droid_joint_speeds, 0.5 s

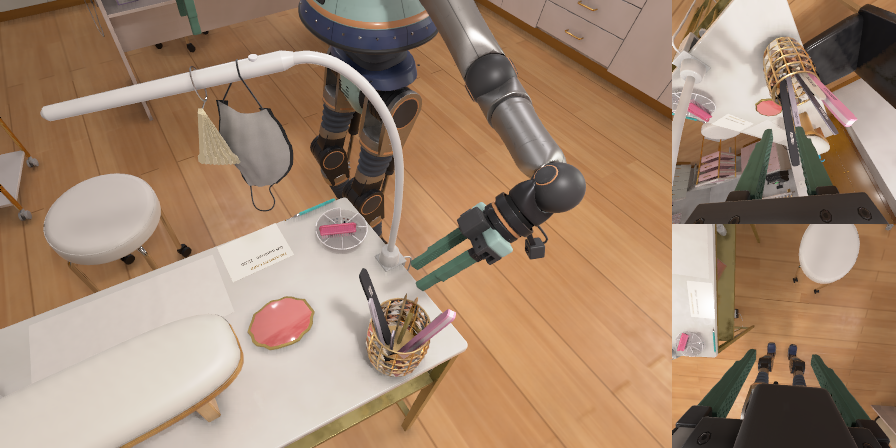R joints 92 4 -74 73 87 -107 69, 459 17 366, 0 0 -100, 0 -100 0, 80. L joints -5 59 53 49 81 -87 -89, 329 703 223, 68 -20 -70, 43 89 17, 32. Torso joints 440. Camera 613 932 793, -29 -53 -79, -87 49 0

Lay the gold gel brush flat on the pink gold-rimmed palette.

[0.00, 0.00, 0.00, 0.00, 0.00, 0.00, 0.00, 0.00, -0.06, -0.12, 0.11, -0.13, 0.01, 0.08, -0.30, 0.60, 0.000]
